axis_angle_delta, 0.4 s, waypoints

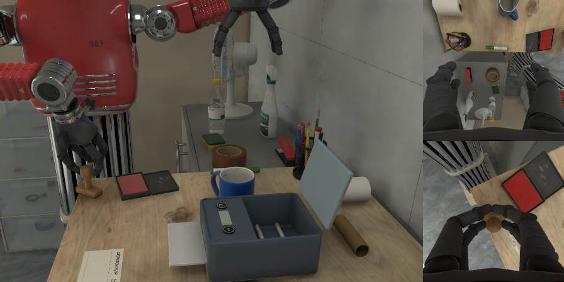R 391 56 82, -32 13 -94, 38 93 0, 0, tips 18 -9 143, 18 4 141, -18 21 146, -18 -21 146. L 326 446 336, 0 0 -100, 0 -100 0, 126, tips 18 74 147, 18 -74 147, -18 -74 147, -18 74 147. Camera 1278 237 494, -92 12 -38, 13 99 0

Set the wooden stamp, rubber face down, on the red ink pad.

right position: -0.9 3.3 5.5; rotation: 0.01 0.00 -1.00 12.6; thumb: 0.0 0.2 -0.1; index: 0.0 -0.2 -0.1; middle: 0.0 -2.1 -0.8; ring: 0.0 2.1 -0.8
left position: 0.0 0.0 0.0
